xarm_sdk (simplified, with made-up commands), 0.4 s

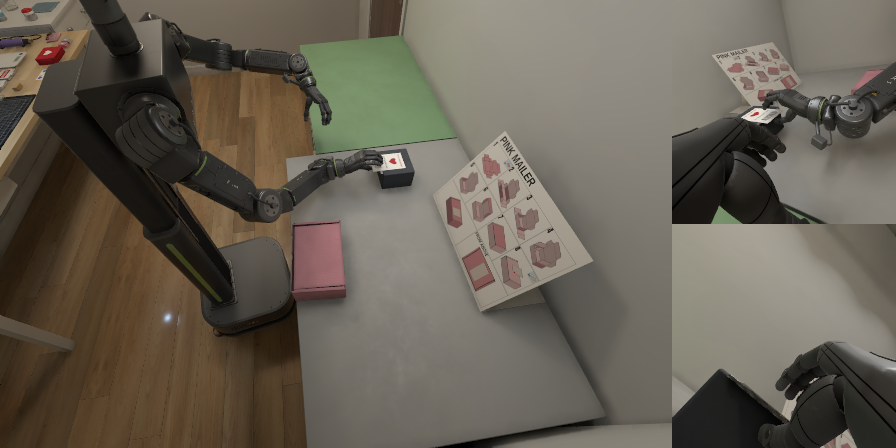R 634 -75 80, 87 -16 -47, 46 -8 88, 33, tips 12 16 104, 18 63 105, 4 62 105, -10 63 102, -23 65 92. L 483 160 127, -27 -46 -85, -62 75 -21, 74, tips 12 4 104, 17 -83 105, 3 -82 105, -11 -83 102, -23 -82 89. Base. Camera 278 -786 867, 15 54 -83, 95 -31 -3
right.set_servo_cartesian([633.6, -75.4, 80.3, 118.0, 0.0, 79.6])
right.set_gripper_position(350)
right.move_thumb(12.1, 16.5, 104.2)
right.move_index(17.7, 62.6, 105.1)
right.move_middle(3.6, 62.0, 105.2)
right.move_ring(-10.2, 62.7, 102.2)
right.move_little(-22.8, 64.7, 91.7)
left.set_servo_cartesian([482.8, 159.9, 126.8, -166.3, -29.3, -147.3])
left.set_gripper_position(776)
left.move_thumb(12.4, 3.7, 104.2)
left.move_index(17.4, -82.6, 105.0)
left.move_middle(3.2, -82.3, 105.1)
left.move_ring(-11.0, -82.8, 102.2)
left.move_little(-23.0, -81.6, 89.1)
base.move(0.0, 0.0, 0.0)

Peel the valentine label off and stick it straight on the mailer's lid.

right.set_servo_cartesian([636.6, -76.7, 80.8, 118.1, 0.1, 79.6])
right.set_gripper_position(266)
right.move_thumb(12.1, 21.5, 104.2)
right.move_index(17.7, 58.6, 105.1)
right.move_middle(3.6, 57.0, 105.2)
right.move_ring(-10.2, 57.7, 102.2)
right.move_little(-22.8, 59.7, 91.7)
left.set_servo_cartesian([482.7, 159.9, 126.9, -166.3, -29.3, -147.3])
left.set_gripper_position(774)
left.move_thumb(12.5, 3.6, 104.2)
left.move_index(17.3, -82.8, 105.0)
left.move_middle(3.3, -83.0, 105.0)
left.move_ring(-11.0, -82.1, 102.2)
left.move_little(-22.9, -83.3, 88.0)
base.move(0.0, -0.2, 0.0)
